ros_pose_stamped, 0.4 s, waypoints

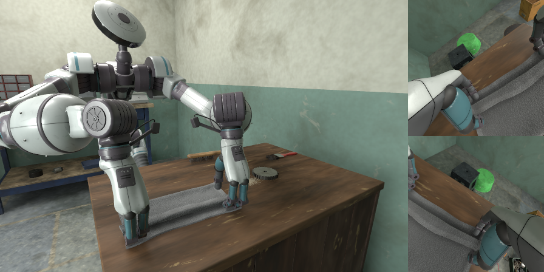R 845 -149 37, -42 2 -91, 91 -3 -42, 43, tips 22 26 153, 30 90 154, 6 88 154. L 850 112 40, -42 2 -91, -91 4 42, 44, tips 21 -26 153, 30 -90 154, 6 -90 154. Camera 1335 -234 369, -84 48 -25, 50 87 0
right_pose: {position: {x: 0.8449, y: -0.1489, z: 0.0368}, orientation: {x: -0.702, y: -0.679, z: 0.147, w: 0.156}}
right_gripper: {position: 0.0426}
right_thumb: {thumb_x: 0.0216, thumb_y: 0.0260, thumb_z: 0.1531}
right_index: {index_x: 0.0299, index_y: 0.0903, index_z: 0.1543}
right_middle: {middle_x: 0.0058, middle_y: 0.0877, middle_z: 0.1542}
left_pose: {position: {x: 0.8500, y: 0.1124, z: 0.0400}, orientation: {x: 0.677, y: -0.704, z: -0.156, w: 0.147}}
left_gripper: {position: 0.0436}
left_thumb: {thumb_x: 0.0211, thumb_y: -0.0260, thumb_z: 0.1531}
left_index: {index_x: 0.0295, index_y: -0.0900, index_z: 0.1543}
left_middle: {middle_x: 0.0059, middle_y: -0.0899, middle_z: 0.1544}

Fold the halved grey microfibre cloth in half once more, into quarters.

right_pose: {position: {x: 0.8450, y: -0.1489, z: 0.0377}, orientation: {x: -0.702, y: -0.679, z: 0.147, w: 0.156}}
right_gripper: {position: 0.0422}
right_thumb: {thumb_x: 0.0216, thumb_y: 0.0269, thumb_z: 0.1531}
right_index: {index_x: 0.0299, index_y: 0.0893, index_z: 0.1543}
right_middle: {middle_x: 0.0056, middle_y: 0.0898, middle_z: 0.1542}
left_pose: {position: {x: 0.8501, y: 0.1123, z: 0.0398}, orientation: {x: 0.677, y: -0.704, z: -0.156, w: 0.147}}
left_gripper: {position: 0.0420}
left_thumb: {thumb_x: 0.0211, thumb_y: -0.0270, thumb_z: 0.1531}
left_index: {index_x: 0.0299, index_y: -0.0897, index_z: 0.1549}
left_middle: {middle_x: 0.0058, middle_y: -0.0900, middle_z: 0.1545}
